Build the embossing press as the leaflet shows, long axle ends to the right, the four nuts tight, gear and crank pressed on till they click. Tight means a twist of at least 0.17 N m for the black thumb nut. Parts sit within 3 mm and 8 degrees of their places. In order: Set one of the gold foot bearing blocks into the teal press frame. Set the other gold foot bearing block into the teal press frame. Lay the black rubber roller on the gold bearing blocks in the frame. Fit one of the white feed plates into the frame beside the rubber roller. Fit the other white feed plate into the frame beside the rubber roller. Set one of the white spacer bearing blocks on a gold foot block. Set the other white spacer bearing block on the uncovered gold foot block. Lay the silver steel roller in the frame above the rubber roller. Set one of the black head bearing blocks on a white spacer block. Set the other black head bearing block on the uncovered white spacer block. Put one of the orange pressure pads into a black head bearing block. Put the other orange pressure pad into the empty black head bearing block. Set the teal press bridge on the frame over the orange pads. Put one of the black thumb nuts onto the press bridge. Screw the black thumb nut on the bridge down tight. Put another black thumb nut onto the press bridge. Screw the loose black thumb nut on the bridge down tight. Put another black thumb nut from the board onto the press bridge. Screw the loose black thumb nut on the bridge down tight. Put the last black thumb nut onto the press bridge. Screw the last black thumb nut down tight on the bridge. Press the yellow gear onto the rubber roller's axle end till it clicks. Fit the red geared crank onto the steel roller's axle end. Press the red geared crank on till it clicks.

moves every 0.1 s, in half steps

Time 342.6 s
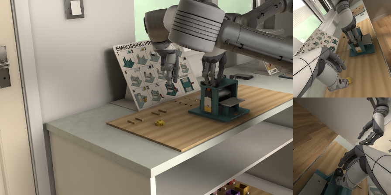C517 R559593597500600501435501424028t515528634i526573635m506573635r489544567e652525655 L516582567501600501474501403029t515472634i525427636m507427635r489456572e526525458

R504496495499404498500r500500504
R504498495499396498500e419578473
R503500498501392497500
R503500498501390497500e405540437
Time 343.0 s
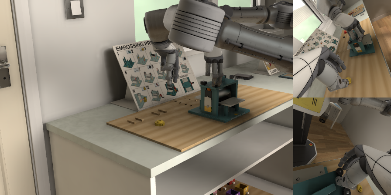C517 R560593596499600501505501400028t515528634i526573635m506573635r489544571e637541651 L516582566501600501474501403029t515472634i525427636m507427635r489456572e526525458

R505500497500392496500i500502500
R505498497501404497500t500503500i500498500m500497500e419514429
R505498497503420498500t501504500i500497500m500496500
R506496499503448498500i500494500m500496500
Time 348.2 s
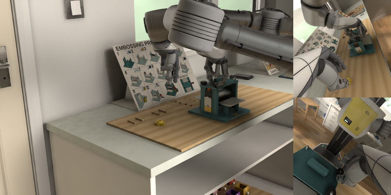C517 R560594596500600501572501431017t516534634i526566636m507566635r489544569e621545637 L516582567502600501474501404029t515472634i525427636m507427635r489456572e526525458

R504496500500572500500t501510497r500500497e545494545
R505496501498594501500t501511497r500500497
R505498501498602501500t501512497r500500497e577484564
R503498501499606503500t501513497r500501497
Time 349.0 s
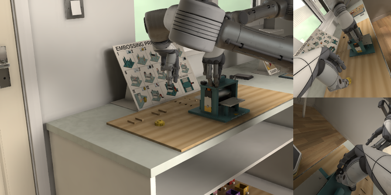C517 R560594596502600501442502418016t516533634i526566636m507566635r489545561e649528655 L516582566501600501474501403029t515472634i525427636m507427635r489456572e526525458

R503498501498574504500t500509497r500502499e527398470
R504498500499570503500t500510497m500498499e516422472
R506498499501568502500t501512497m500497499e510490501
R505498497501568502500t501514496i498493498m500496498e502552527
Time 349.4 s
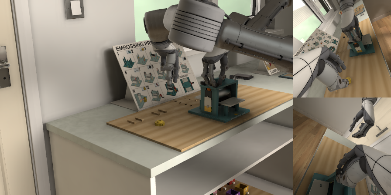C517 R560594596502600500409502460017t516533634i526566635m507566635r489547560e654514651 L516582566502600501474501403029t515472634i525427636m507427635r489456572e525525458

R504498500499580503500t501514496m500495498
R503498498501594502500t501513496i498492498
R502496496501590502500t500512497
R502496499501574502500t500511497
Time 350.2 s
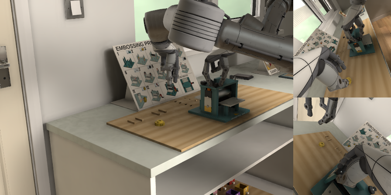C517 R560594596500600499409501542019t516532634i526568636m507568635r489547560e644519648 L516582566502600501474501404029t515472634i525427636m507427635r489456572e526525458

R504496502500428500500t500500499i500501500m500501500e544516532
R504496502500406500500t500499500i500503500m500502500
R504496502500404500500t499495501i500505500m500505500e539496519
R503498501498414501500t499496500e520472498
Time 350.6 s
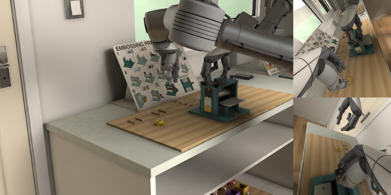C517 R560593596502600500402502480023t515531634i526571636m507570635r489547560e653520654 L516582567501600501474501403029t515472634i525427636m507427635r489456572e526525458

R501498502498424501500t500498500i500503500r500499502
R499496503499426503500r500498505e494532510
R498496501498426501500r500499506e483598531
R502500503499422498500r500499506e468620525
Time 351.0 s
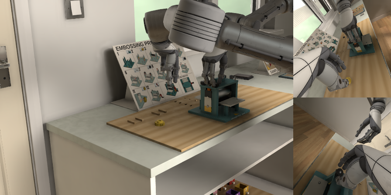C517 R559593596501600501428501431028t515529634i526573636m507573635r489545565e653526656 L516582566501600501474501403029t515472634i525427636m507427635r489456572e526525458

R504500500499410498500t500499500r500499505
R505498497499398498500i500499499r500498504
R504498495499392498500r500499503e416560459
R502500496499390498500
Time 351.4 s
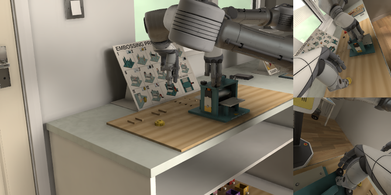C517 R560593596500600501493501400028t515528634i526573635m507573635r489543570e640544653 L516582567501600501474501403029t515472634i525427636m507427635r489456572e526525458

R501500497501390497500e404516427
R503500498501394497500i500499500m500499500e413500423
R503498498503410498500t501504500i500496500m500495500
R503498498503430498500e448490442
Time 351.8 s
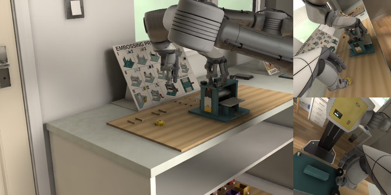C517 R560594596499600499557500418028t515528634i526572635m507573635r489544571e623546640 L516582567501600501474501403029t515472634i525427636m507427635r489456572e526525458

R504498500503460498500i500496500m500495500
Rt500503500i500496500m500496500
R504498500502498499500
Rt500505499i499499500m500498499
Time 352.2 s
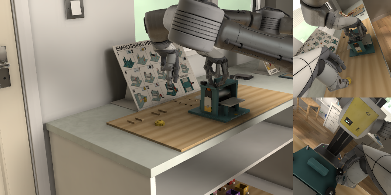C517 R560594596500600500576501435019t515532634i526567635m507567636r489544571e620544636 L516582567501600501474501403029t515472634i525427636m507427635r489456572e526525458

R504498500500504500500t501516495i498494498m499493496r500500497
R504498500500526500500t503526490i498489496m499488494
R504498500500552500500t502524491m499489495r500500497e530496531
R504498500500578500500t502524491i498489496m500488495r500500497
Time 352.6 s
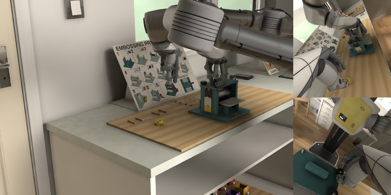C517 R560594596500600501561501421015t516534633i526565635m506566634r489544568e624544639 L515582567502600501474501403029t515472634i525427636m507427635r489456572e526525458

R504496500500598500500t502523492r500500497e568484560
R505496501498604501500t501522493i498490497m500489496r500500497
R505498501498606501500t501521493i499491497r500501497e583466555
R505498501498606501500t501520493m499490496r500501497
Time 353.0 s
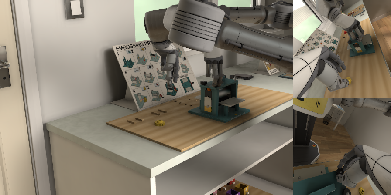C517 R560594596502600501490502401015t516534633i526565635m507566635r489544565e640538652 L516582567502600501474501403029t515472634i525427636m507427635r489456572e526525458

R504498500499604503500t501518494i498492497r500501497e574426524
R504498500499592503500t500516495i498493498m499491497r500501497
R503498501499580503500t500515495m500492497e536404482
R503500501499572503500t500515496r500501499e520390458
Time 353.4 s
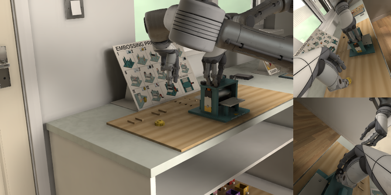C517 R560594596502600501433502426015t516535633i526566635m506566635r489545561e652519652 L516582566502600501474501403029t515472634i525427636m507427635r489456572e526525458

R504500500499568503500t500515496i499493498m500493497r500501499e512422465
R504500500499564503500t500514496e509500504
R504500500499564503500t500513496i499494498m500493497e502556531
R503500501501578502500t499512496i498495498m500494497
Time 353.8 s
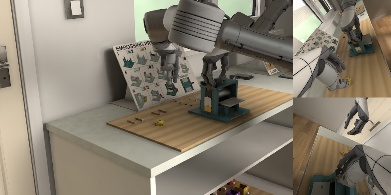C517 R560594596501600499404501473015t516534634i526565635m506566635r489546560e654514651 L516582567502600501474501403029t515472634i525427636m507427635r489456572e525525458

R502500499500594500500t499512496
R501498497501590502500t499512496
R500498500501572502500t499511497i499494498m500494498
R501496502501548502500t500505499i500498500m500498500
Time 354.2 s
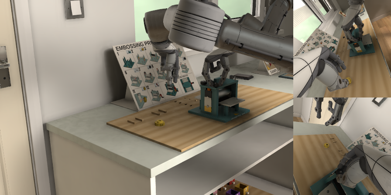C517 R560594596500600498406501535016t516534634i525566635m506566635r489546560e646517648 L516582566502600501474501403029t515472634i525427636m507427635r489456572e526525458

R503496501503526501500t500501500i500501500m500501500
R502496499502490499500t500500499
R502498499502454499500i500502500m500501500
R503498501500424500500t500500499m500501500e542516533
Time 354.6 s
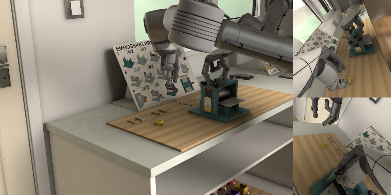C517 R559593596500600499405501530019t516532633i526567635m506568635r489546560e647517649 L516582567502600501474501404029t515472634i525427636m507427635r489456572e526525458

R504498502500406500500t500499500i500503500m500502500
R504498502500408500500t500497500i500503500m500504499
R503498501498420501500m500503500e517470493
R501498502498428501500t500499500i500502500r500499501 L502498499
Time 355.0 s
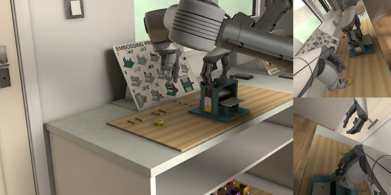C517 R560594596502600500406502466025t515530633i526570635m506571635r489546560e654515651 L516582567501600501474501403029t515472634i525427636m507427635r489456572e526525458

R501496502499432503500t500499500i500502500m500502500r500498505e493524508
R502496499498430501500t500499501m501501500r500499507e486596536
R504500502499426498500r500500507e472626535
R503500501499414498500r500499506
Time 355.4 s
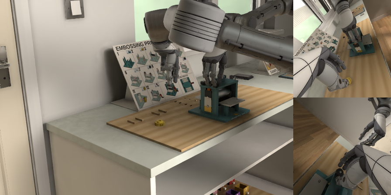C517 R560594596501600501437501423028t515529634i526572635m507572635r489545566e651529656 L516582567501600501474501403029t515472634i525427636m507427635r489456572e526525458

R503498498499400498500i500501500r500499504
R504498495499392498500m500501500r500499503
R503500498499392498500e409546447
R503500498501392497500
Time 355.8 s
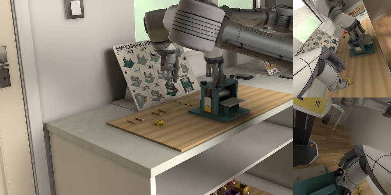C517 R560594596499600500509500400028t515528634i526573635m507573635r489544571e636544650 L516582567501600501474501403029t515472634i525427636m507427635r489456572e526525458

R503496498502394496500t500501500m500499500e408502422
R503496498502406496500t501505500i500497500m500496500
R503496498503424498500i500496500
R503500498502454499500t501505500m500496500
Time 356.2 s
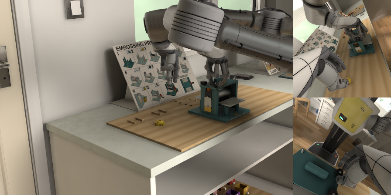C517 R560594596499600500571500429023t515531634i526571635m507570635r489544571e622545637 L516582566502600501474501403029t515472634i525427636m507427635r489456572e526525458

Rt500499500i500496500m500496500
Ri500496500m500496500
Rt500502499i500501500m499500500
R503498501502522499500t501512497i499498499m500497499r500500499e507496508
